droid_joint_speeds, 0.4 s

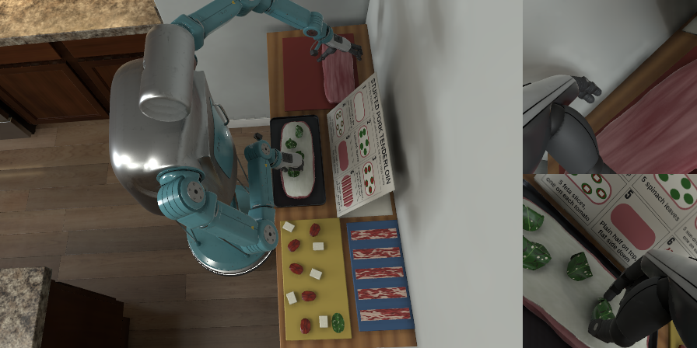R joints 35 17 -85 109 -3 -94 88, 332 -15 907, 1 0 -100, 100 -6 1, 18, tips 15 24 124, 15 70 126, 7 44 74. L joints 78 48 -116 59 93 -17 12, 578 408 931, 0 0 -100, -99 10 0, 96, tips 15 32 111, 21 -125 112, 4 -125 113. Torso joints 452. Base. Camera 288 -636 2367, -4 39 -92, 99 -11 -9

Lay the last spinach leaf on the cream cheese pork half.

[0.01, 0.01, 0.02, 0.06, 0.02, -0.05, -0.02, 0.82, 0.000, 0.000, 0.000, 0.000, 0.000, 0.000, 0.000, 0.000, 0.000, 0.00, 0.00, 0.00, 0.00, 0.00, 0.00, 0.00, 0.00, 0.000, 0.000, 0.000, 0.000, 0.000, 0.000, 0.000, 0.000, 0.000, 0.000, 0.000, 0.000, 0.000]
